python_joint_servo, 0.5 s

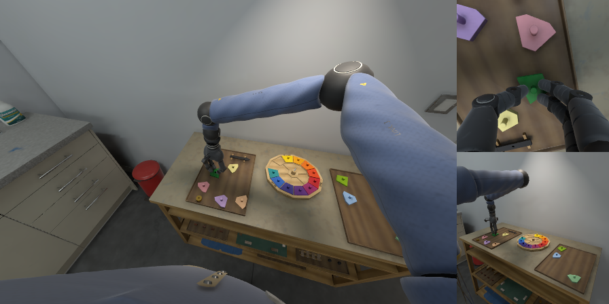R joints 97 -8 -109 93 -70 5 116, 607 284 39, 0 0 -100, 25 97 0, 17, tips 0 -20 177, 15 19 178, -15 19 178. Torso joints 707. Base. Camera 134 28 706, 66 25 -70, 35 -94 0
arm.servo_j([1.689, -0.147, -1.909, 1.622, -1.214, 0.093, 2.021])
arm.gripper.move(0.017)
arm.move_thumb(0.000, -0.020, 0.177)
arm.move_index(0.015, 0.019, 0.178)
arm.move_middle(-0.015, 0.019, 0.178)
torso.move(0.707)
base.move(0.000, 0.000, 0.000)

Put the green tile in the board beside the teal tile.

arm.servo_j([1.683, -0.148, -1.912, 1.619, -1.211, 0.087, 2.020])
arm.gripper.move(0.008)
arm.move_thumb(0.000, -0.015, 0.177)
arm.move_index(0.015, 0.014, 0.178)
arm.move_middle(-0.015, 0.014, 0.178)
